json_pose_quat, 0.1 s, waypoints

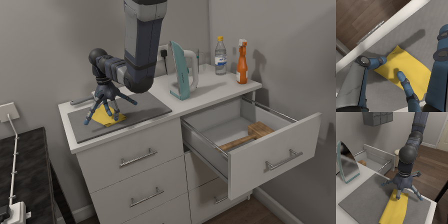R 378 -96 881, 0 0 -100, 96 -29 0, 40, tips 0 -28 147, 115 0 129, 0 28 146, -115 0 129. Base. Camera -411 496 1359, 56 -69 -46, -80 -58 -11
{"arm": {"position": [0.378, -0.096, 0.881], "rotation": [0.001, 0.804, 0.594, 0.000], "gripper": 0.040, "thumb": [0.000, -0.028, 0.147], "index": [0.115, 0.000, 0.129], "middle": [0.000, 0.028, 0.146], "ring": [-0.115, 0.000, 0.129]}, "base": [0.000, 0.000, 0.000]}

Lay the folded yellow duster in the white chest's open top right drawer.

{"arm": {"position": [0.378, -0.097, 0.865], "rotation": [0.002, 0.802, 0.597, 0.001], "thumb": [0.000, -0.029, 0.147], "index": [0.114, 0.000, 0.129], "middle": [0.000, 0.027, 0.146]}, "base": [0.000, 0.000, 0.001]}
